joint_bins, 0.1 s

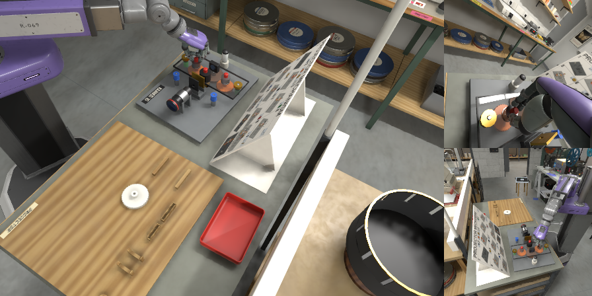R joints -67 88 56 -2 -51 3, 297 601 84, 0 0 -100, 44 90 0, 12, tips 15 34 122, 23 61 123, 6 61 123, -9 31 78, -18 32 71. Torso joints 662. Base. Camera 1033 111 842, -42 37 -83, 59 80 6

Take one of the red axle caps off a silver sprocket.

128 128 128 128 128 128 0 130 139 123 127 123 126 128 123 125 128 127 125 129 127 125 128 128 128 128
